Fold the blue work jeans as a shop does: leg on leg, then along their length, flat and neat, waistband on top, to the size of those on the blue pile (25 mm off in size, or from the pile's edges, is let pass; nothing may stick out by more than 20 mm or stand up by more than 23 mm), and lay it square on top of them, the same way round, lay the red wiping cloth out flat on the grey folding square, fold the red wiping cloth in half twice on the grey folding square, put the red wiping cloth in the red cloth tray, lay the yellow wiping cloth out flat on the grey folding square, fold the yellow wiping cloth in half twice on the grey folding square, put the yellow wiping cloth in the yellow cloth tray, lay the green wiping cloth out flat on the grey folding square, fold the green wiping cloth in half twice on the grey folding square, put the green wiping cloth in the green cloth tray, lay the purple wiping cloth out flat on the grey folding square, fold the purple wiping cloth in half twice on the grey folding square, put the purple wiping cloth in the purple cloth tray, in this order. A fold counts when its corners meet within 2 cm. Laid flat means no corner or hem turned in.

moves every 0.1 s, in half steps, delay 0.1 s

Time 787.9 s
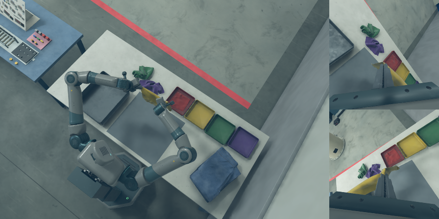C570 R519945424515585550533544416003e550885317 L474945456542585530582450528002e361896446

hold
hold
hold
hold
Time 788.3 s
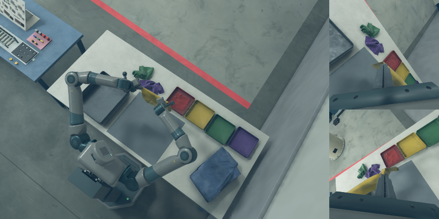C570 R519945425515585550533543416003e550885316 L474945456542585530581450529002e361896446

hold
hold
hold
hold
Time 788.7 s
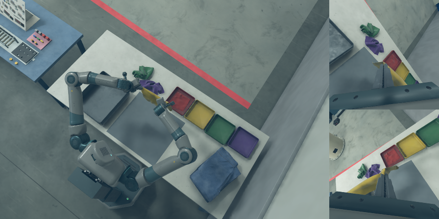C570 R519945424515585550533544416003e550885316 L474945456542585530581450528002e361896446

hold
hold
hold
hold
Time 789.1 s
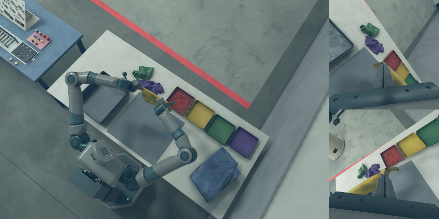C570 R519945424515585550533544416003e550885316 L474945456542585530581450529002e361896446

hold
hold
R499500499 L500500500
R505514507499500501500 L505512507499500501500
